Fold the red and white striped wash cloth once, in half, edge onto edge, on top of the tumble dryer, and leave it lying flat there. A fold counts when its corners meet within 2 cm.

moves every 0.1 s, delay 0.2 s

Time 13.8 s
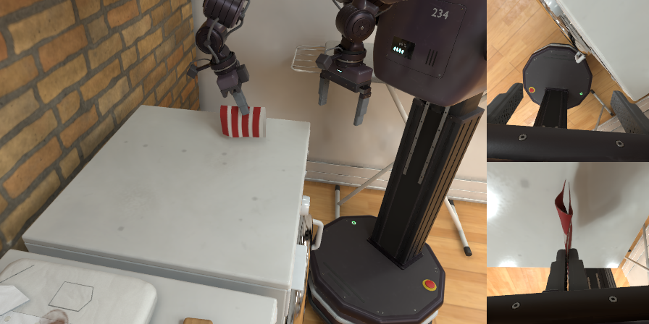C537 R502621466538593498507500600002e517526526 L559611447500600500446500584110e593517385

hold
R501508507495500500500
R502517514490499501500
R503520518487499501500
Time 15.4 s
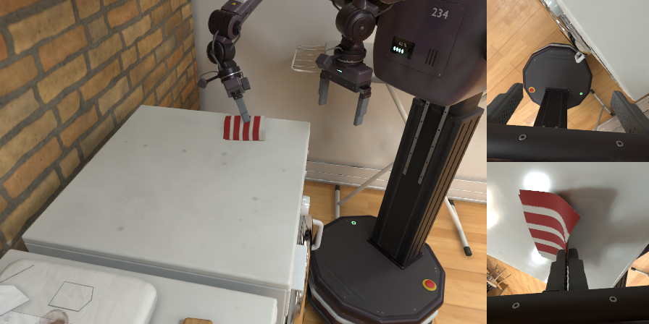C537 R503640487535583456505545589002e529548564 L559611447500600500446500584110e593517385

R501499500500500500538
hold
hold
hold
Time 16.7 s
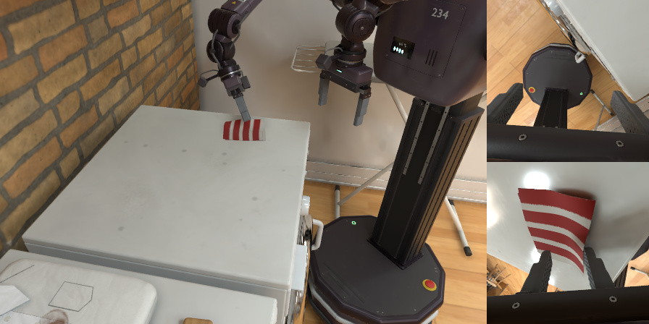C537 R503639490535583456505545589040e532549568 L559611446500600500446500584110e593517385

R503463515511500500500
R502461508513500499500e493470487
R502464502513500499500e491457480
R502473500511500499500e493461480
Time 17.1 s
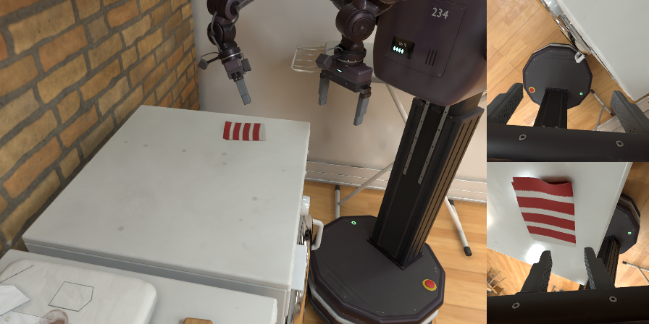C537 R503626498535587465506535593040e534546569 L559611447500600500446500584110e593517385

R502487500e496479488
hold
hold
hold
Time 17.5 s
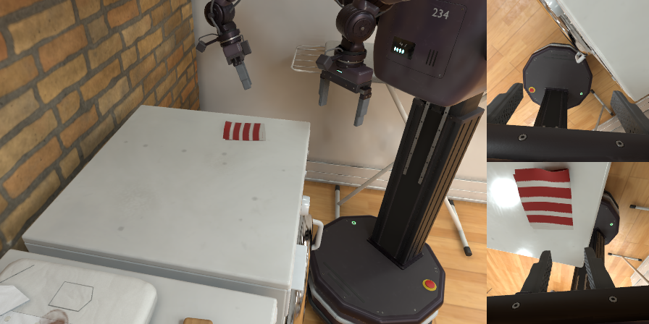C537 R503617498536590476506523597040e533536564 L559611446500600500446500584110e593517385

hold
hold
hold
R502499500
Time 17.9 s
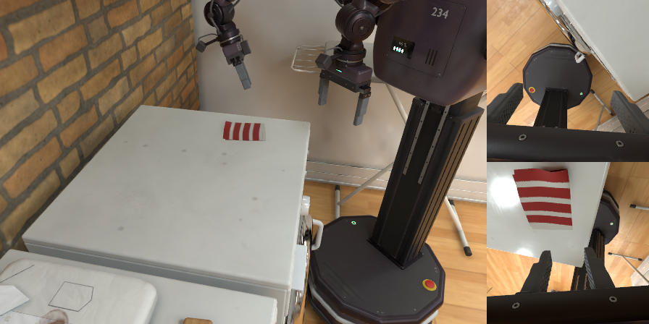C537 R503617498536590476506524597040e533536564 L559611447500600500446500584110e593517385

R502499500
hold
hold
hold
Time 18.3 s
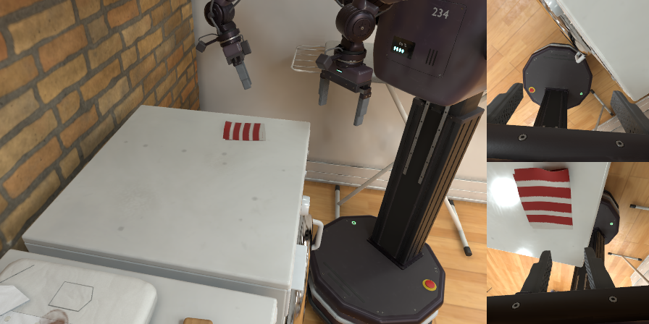C537 R503617498536590476506523597040e533536564 L559611447500600500446500584110e593517385

hold
hold
hold
hold
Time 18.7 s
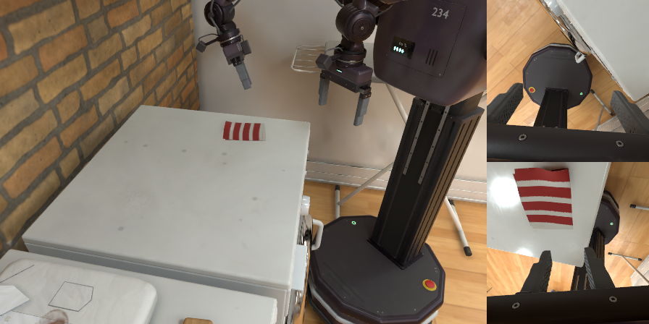C537 R503617498536590476506523597040e533536564 L559611447500600500446500584110e593517385

done
